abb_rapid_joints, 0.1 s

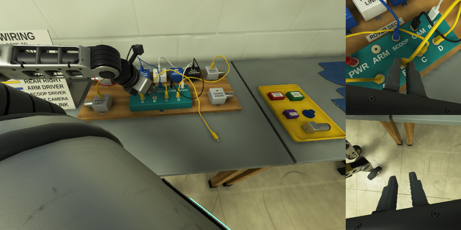R joints 87 93 -75 111 -75 87 143, 363 -395 201, 16 26 -95, 84 -54 0, 21. L joints 110 100 -125 141 51 -57 47, 362 326 107, 57 -5 -82, -8 -100 0, 11. Torso joints 446. Base. Head 35 53. Camera 101 43 451, 49 35 -80, 58 -82 0
T_ROB_R: MoveAbsJ [87.0,92.9,-75.4,111.3,-74.7,86.8,142.6], vmax, fine, tool0;
T_ROB_R: g_MoveTo 21.0;
T_ROB_L: MoveAbsJ [110.3,99.8,-125.2,141.2,50.9,-57.1,47.3], vmax, fine, tool0;
T_ROB_L: g_MoveTo 11.0;
Set_torso [446.2];
Set_base [0.0,0.0,0.0];
Set_head [35.2,53.3];

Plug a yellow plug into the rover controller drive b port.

T_ROB_L: MoveAbsJ [109.1,99.4,-124.6,140.9,50.6,-56.5,47.6], vmax, fine, tool0;
T_ROB_L: g_MoveTo 0.0;
Set_base [-0.2,0.0,0.0];
Set_head [35.1,53.3];
